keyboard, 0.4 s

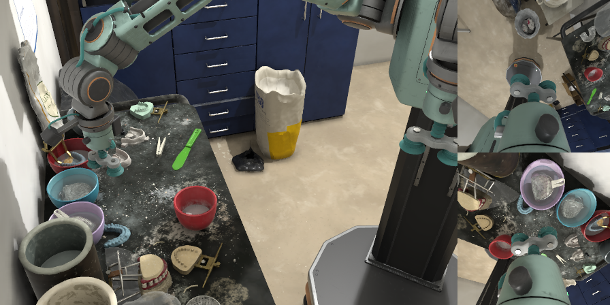R -242 602 704, 0 100 0, -87 -1 49, 40. L 258 389 481, 0 100 0, -87 0 49, 40. Camera 761, 0 63 78, 100 1 0

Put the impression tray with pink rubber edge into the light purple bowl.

esc
